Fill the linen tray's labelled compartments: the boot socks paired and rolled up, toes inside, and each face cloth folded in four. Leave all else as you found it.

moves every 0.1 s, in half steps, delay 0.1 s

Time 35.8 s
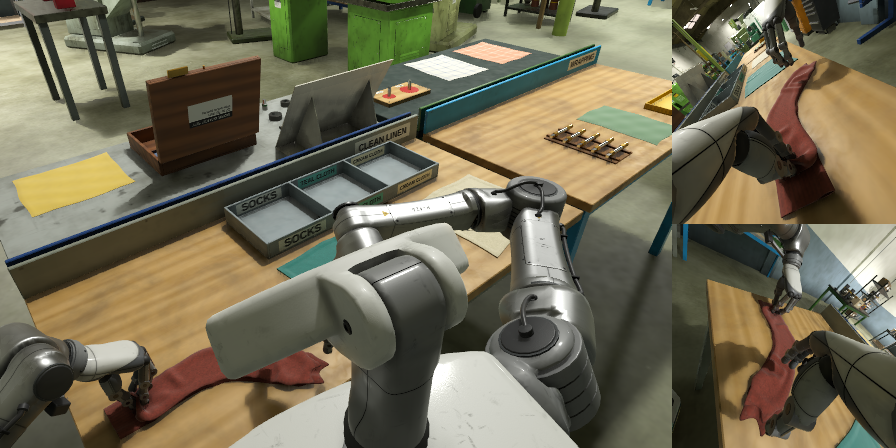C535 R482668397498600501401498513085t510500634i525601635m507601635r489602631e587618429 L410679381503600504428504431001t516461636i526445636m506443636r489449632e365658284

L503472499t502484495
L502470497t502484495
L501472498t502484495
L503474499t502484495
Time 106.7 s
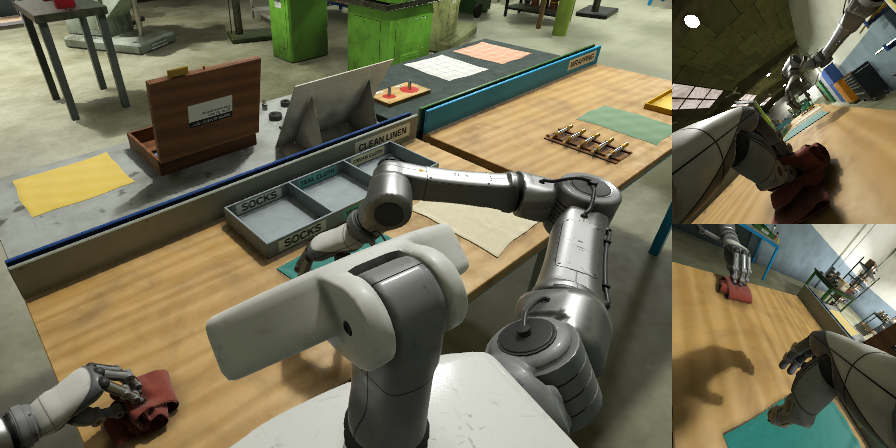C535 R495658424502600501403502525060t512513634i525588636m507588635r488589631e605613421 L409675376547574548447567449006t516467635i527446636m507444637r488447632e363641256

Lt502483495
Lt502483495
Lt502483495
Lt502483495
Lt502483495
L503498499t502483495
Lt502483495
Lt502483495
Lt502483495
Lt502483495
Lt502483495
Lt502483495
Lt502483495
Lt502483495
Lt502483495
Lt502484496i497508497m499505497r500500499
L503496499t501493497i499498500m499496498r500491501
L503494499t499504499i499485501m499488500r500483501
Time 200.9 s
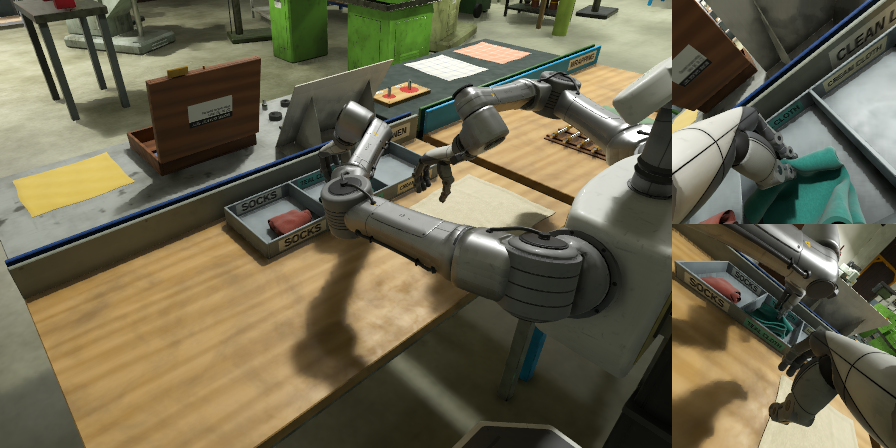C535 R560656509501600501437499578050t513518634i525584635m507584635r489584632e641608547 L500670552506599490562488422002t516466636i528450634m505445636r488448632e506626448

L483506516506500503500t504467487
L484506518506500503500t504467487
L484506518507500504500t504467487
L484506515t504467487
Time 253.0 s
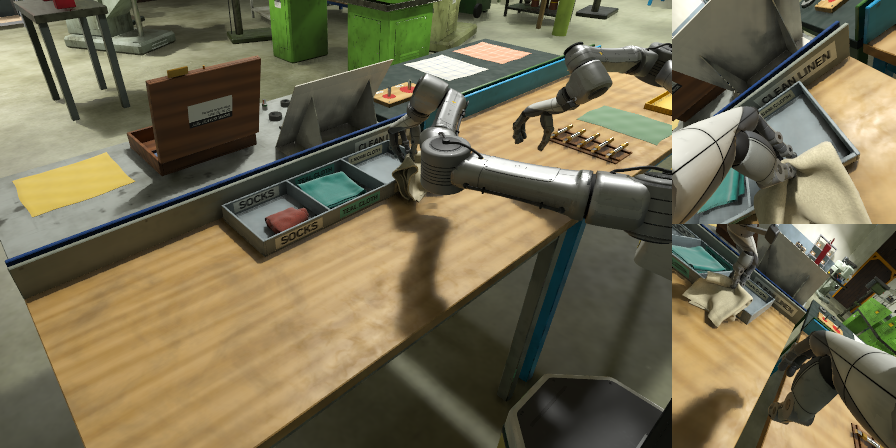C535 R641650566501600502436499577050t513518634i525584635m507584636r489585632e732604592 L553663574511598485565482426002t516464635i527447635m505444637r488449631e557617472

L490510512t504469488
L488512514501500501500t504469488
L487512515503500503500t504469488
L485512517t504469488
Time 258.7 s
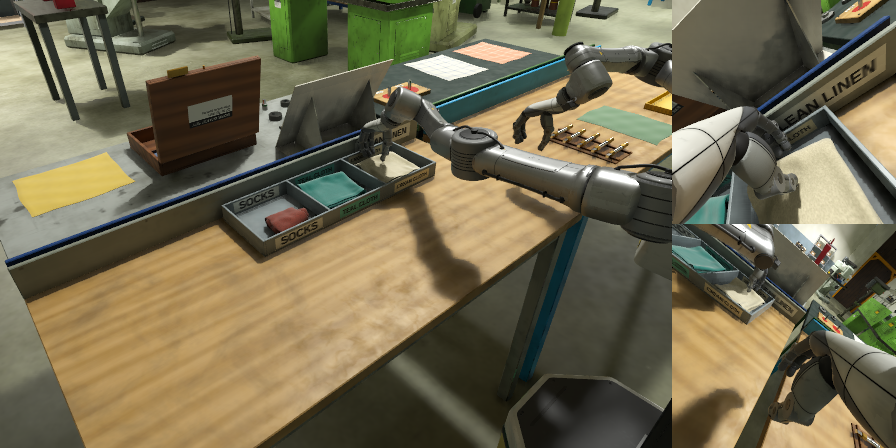C535 R641650566501600502436499577050t513518634i525584635m507584636r489585632e732604592 L532673599498600499566501425035t514476634i525423635m506426635r488423632e579623495

Lm500496501
hold
L500488494m501495501
L500476494501500501500m501495501
L500464494
L502460493503500500500m500501500e493478496
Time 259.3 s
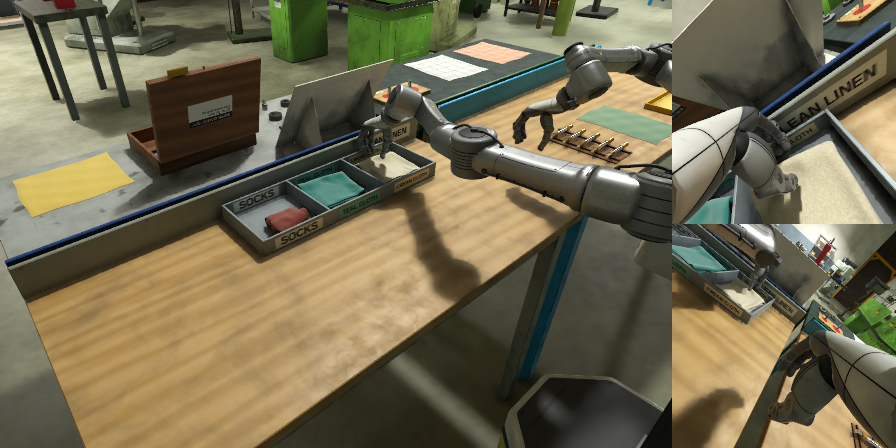C535 R641650566501600501436499577050t513518634i525584635m507584636r489585632e732604592 L532671600498600500567502425037t514476634i525423635m507421636r488423632e578622495

L503454492504500502500m499503500
L503452489
L509452483501500501500
L513452479501500501500
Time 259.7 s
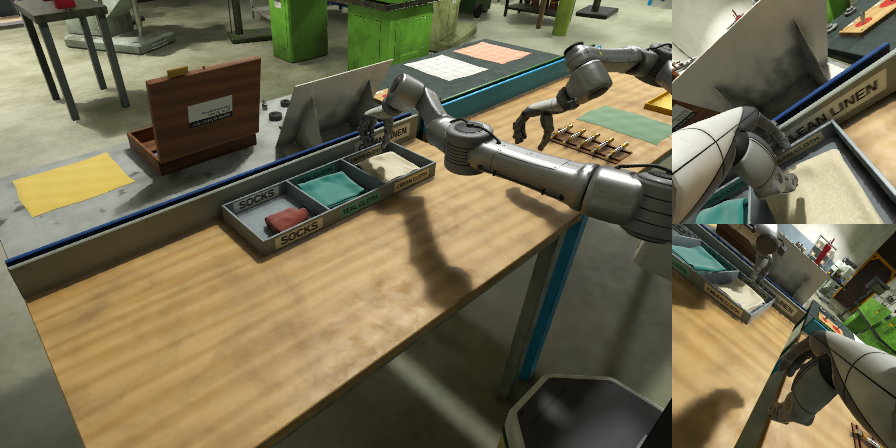C535 R641650566501600501436499577050t513518634i525584635m507584636r489585632e732604592 L532662599497600502567504425036t514475634i525423635m506423636r488423632e574617492

L515452472503500503500
L517454465
L519462462503500500500
L522468462503500500500
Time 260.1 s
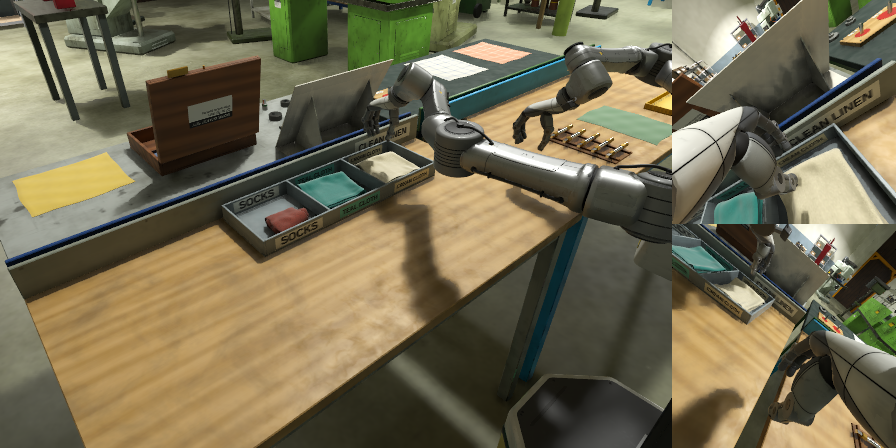C535 R641650566501600501436499577050t513518634i525584635m507584636r489585632e732604592 L535652594494600504566507426036t514475634i525423635m506423636r488423632e566614485

L521474467
L516476471500500500500e479486478
L512484481
hold
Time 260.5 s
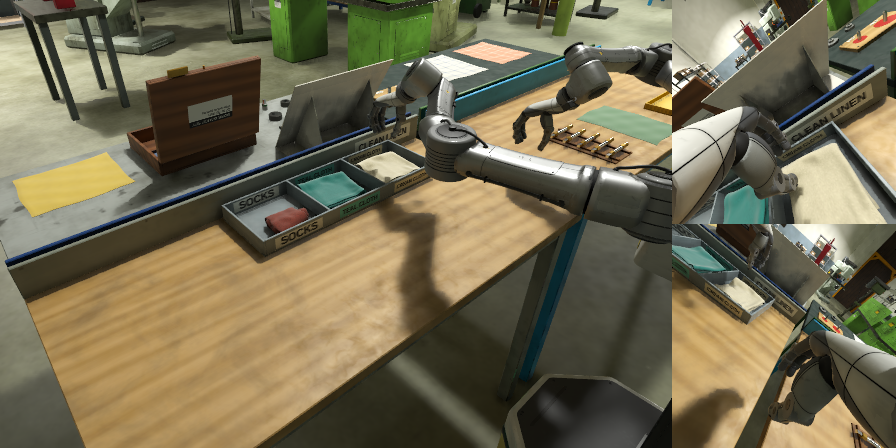C535 R641650566501600501436499577050t513518634i525584635m507584636r489585632e732604592 L539647588493600505566508426036t514475634i525423635m506423636r488423632e560612477

hold
hold
hold
R503496497 L502496479t500501500i500499500m500499500r500499500
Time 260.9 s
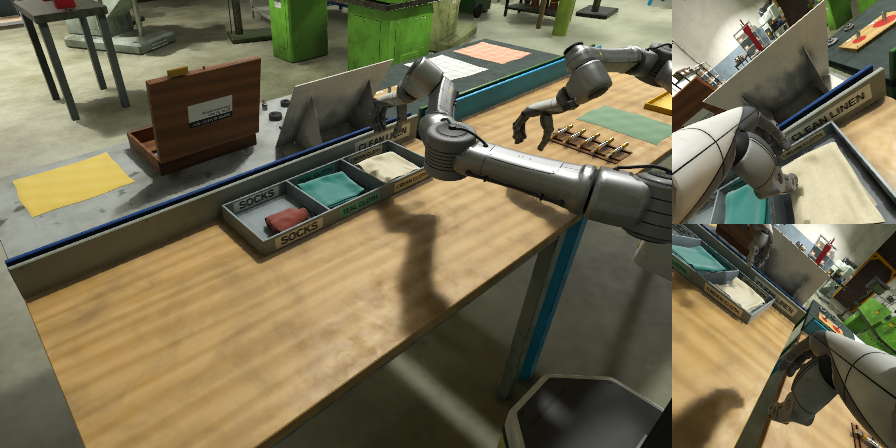C535 R641650566501600501436499577050t513518634i525584635m507584636r489585632e732604592 L539647587494600505566508426036t514475634i525423635m506423636r488423632e560611476

R504496496t499497500i500504500m500504500r500503500 L502496462500502500500t499504500i500495500m500495500r500495500
R503494494t499493500i500507500m500507500r500507500 L504496449t499508500i500492500m500492500r500492500
R503494494t498490499i500510500m500510499r500510500 L506496445t498510500i500490500m500490500r500490500
R504494493t498489499i500510500m500511499r500511500 L507496438499500499500t498511500i500489500m500489500r500489500
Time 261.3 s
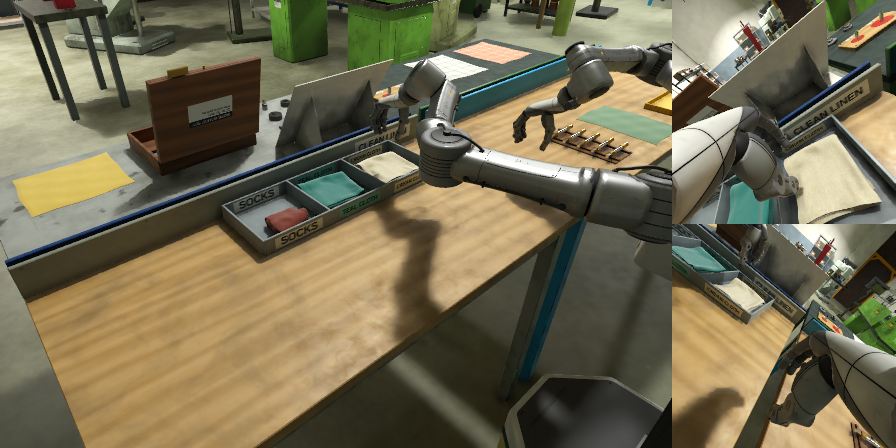C535 R641649566501600502436499577060t512513634i525589635m507589636r489590632e733604592 L540647580493600505566508425048t513481634i525417635m506417636r488416632e556612470

R506494495t498489500i500511500m500511500r500511500 L506496434t498511500i500489500m500489500r500489500
R506492495t498489500i500511500m500511500r500510500 L505496427497502497500t498511500i500489500m500489500r500489499
R506492495t498490500i500510500m500510500r500510500 L504496422t498511500i500490500m500489500r500490499
R507492493t498490499i500510500m500510500r500510500 L505496415t498511500i500490500m500489500r500490500e474492429
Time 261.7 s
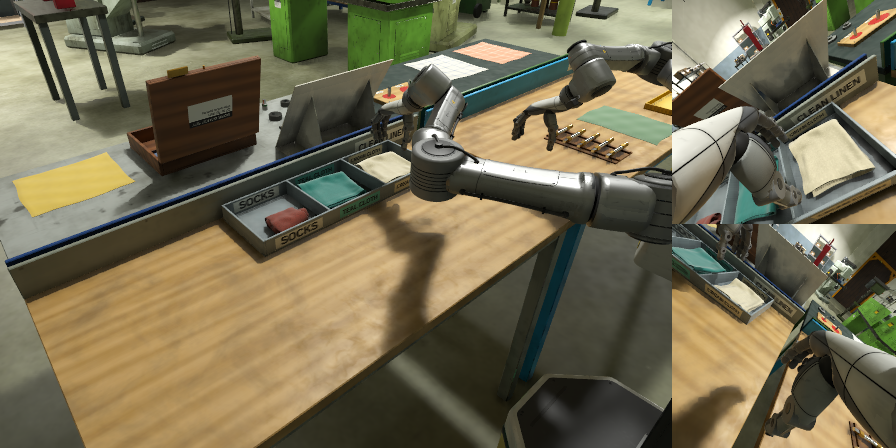C535 R642648565501600502436499577089t510499634i525604636m507603635r488604632e733603591 L541646567494600505565508425076t511495634i525403635m506403636r488402631e550612458

R507492493t499493499m500508500r500508499 L508494413497502497500t498510499i500490500m500490499r500491500
R507492493i500504499 L508492410t499510499m500490500r501492500
R507492493r500502500 L508494407i500496500m500493500r500493500
R506492495 L508494404i500496500r500495500
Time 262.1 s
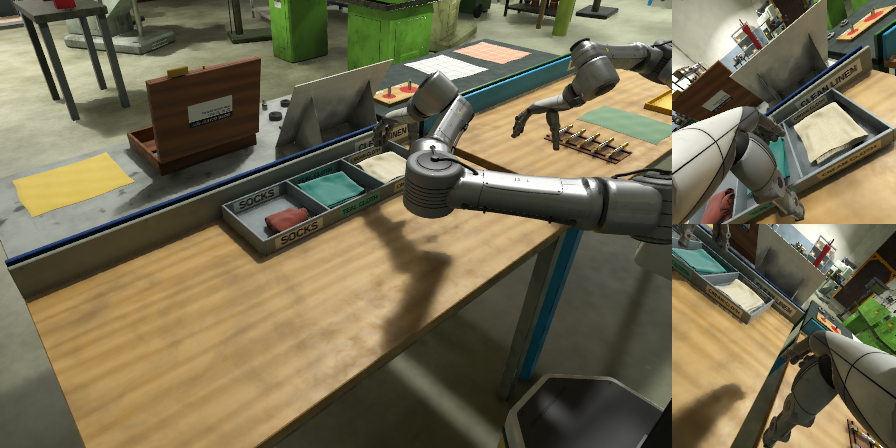C535 R644647564501600502436499577104t509490633i525612635m507613635r488613631e734602591 L542645549495600505565507424103t509509633i525391635m506389636r489390631e544611442

R506492495 L507496403496502498500
R507492493 L507496405
R509492495 L508496407497502497500
R509490495 L507494411497502497500e504476417
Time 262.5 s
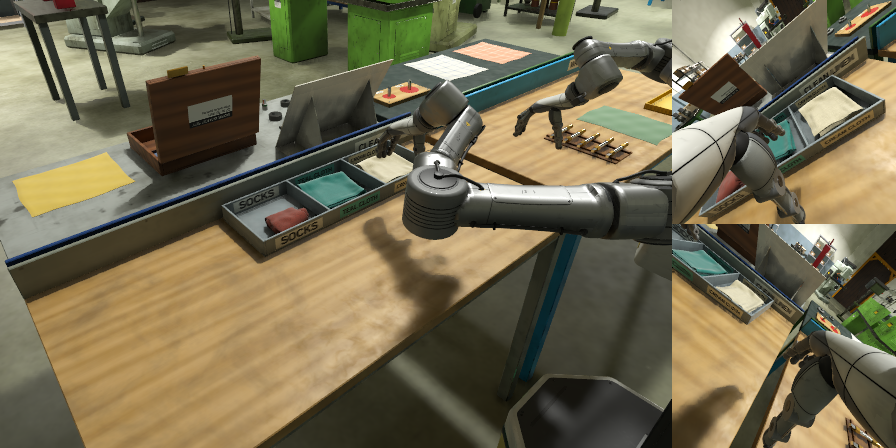C535 R645646563501600502436499577104t509490633i525613634m507613635r488614632e735601591 L544644530495600503564506423104t509510633i525389635m506387636r488387631e542609423

R507490496 L504492414
R507492496 L505492418497502497500
R507492496 L506494422
R507494496 L508496427
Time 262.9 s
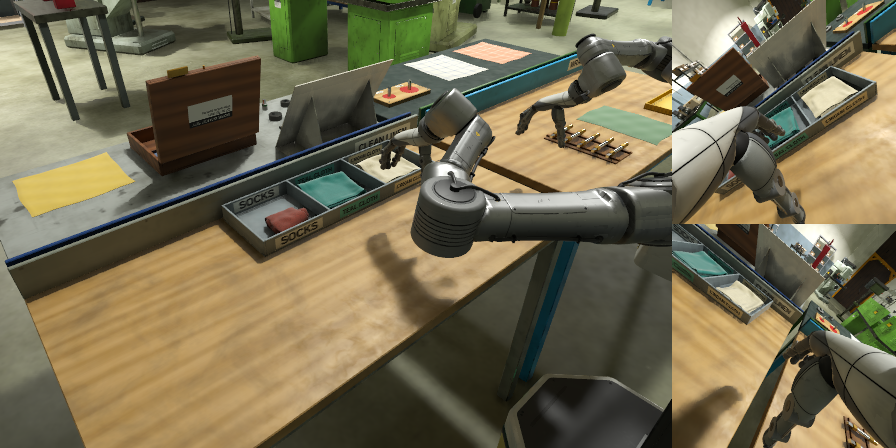C535 R646644562501600502436499577104t509490633i525613634m507613635r488614632e735600591 L545643512496600503563505422104t509510633i525389635m506387636r488387631e543604405

R507494496 L506496431
R507494496 L506494437
R506494497 L506494442497502497500
R506496497 L506496448
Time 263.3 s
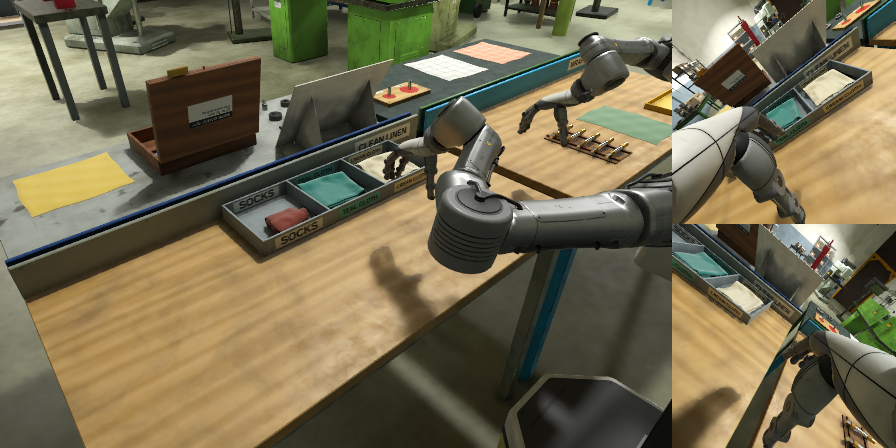C535 R647643562501600502436499577104t509490633i525613634m507613635r488614632e736600591 L546643499496600502563504422104t509510633i525389635m506387636r488387631e548599390

R504496499 L504494458
R504496499 L502496473
hold
hold
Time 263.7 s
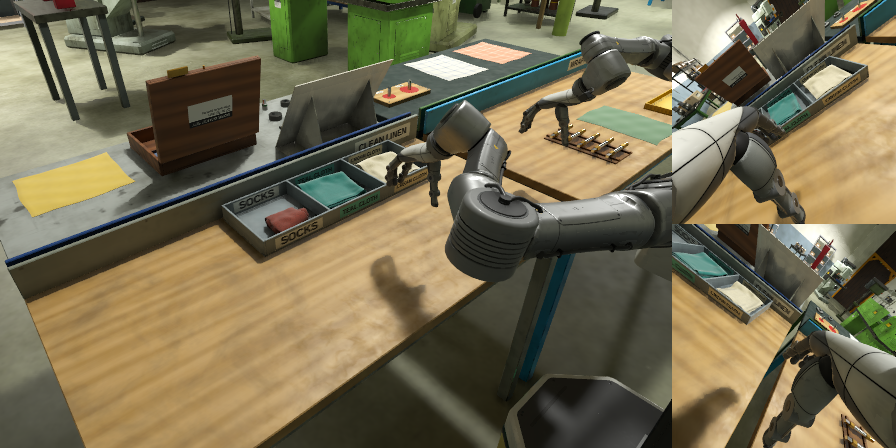C535 R648642561501600502436499577104t509490633i525613634m507613635r488614632e736599591 L546642491497600502562503422104t509510633i525389635m506387636r488387631e552595381

hold
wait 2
L503498500
hold
hold
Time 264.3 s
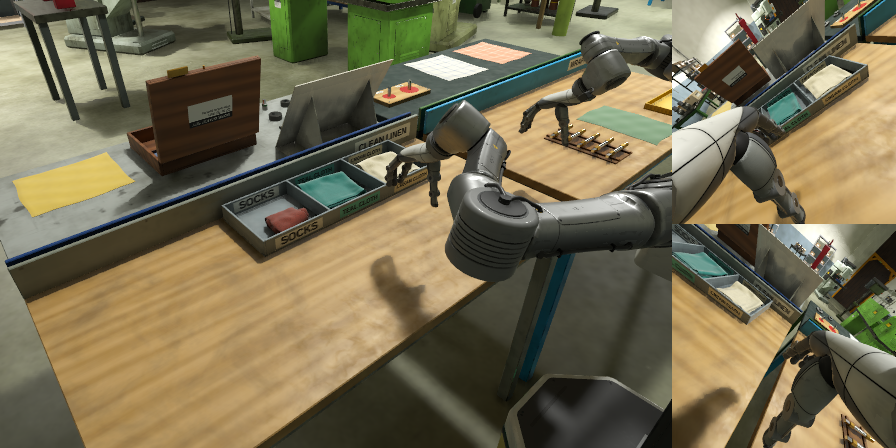C535 R647642561501600502436499577104t509490633i525613634m507613635r488614632e736599591 L546642491498600501562503422104t509510633i525389635m506387636r488387631e552595381

L503498500
hold
hold
hold
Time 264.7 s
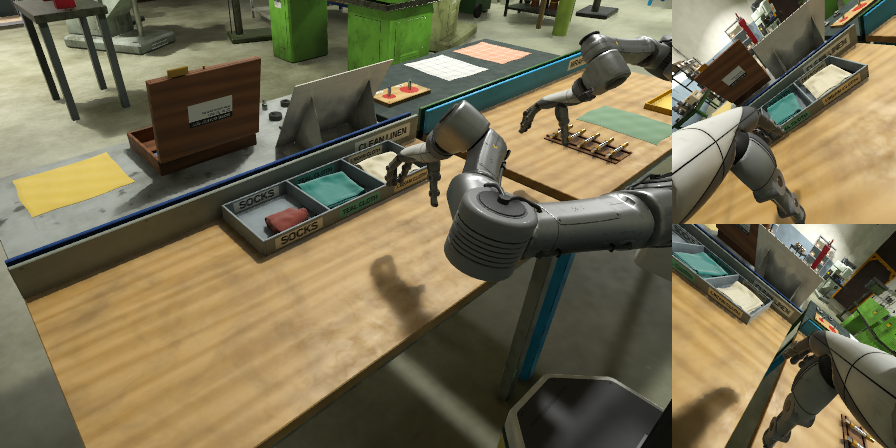C535 R647642561501600502436499577104t509490633i525613634m507613635r488614632e736599591 L546642492498600501562502422104t509510633i525389635m506387636r488387631e552595381

hold
hold
hold
hold
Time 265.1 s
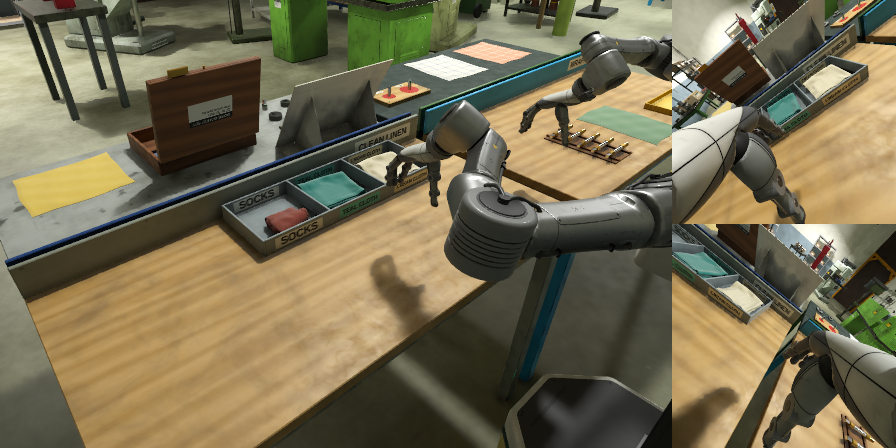C535 R647642561501600502436499577104t509490633i525613634m507613635r488614632e736599591 L546642492498600501562503422104t509510633i525389635m506387636r488387631e552595381

hold
hold
hold
hold
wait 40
done
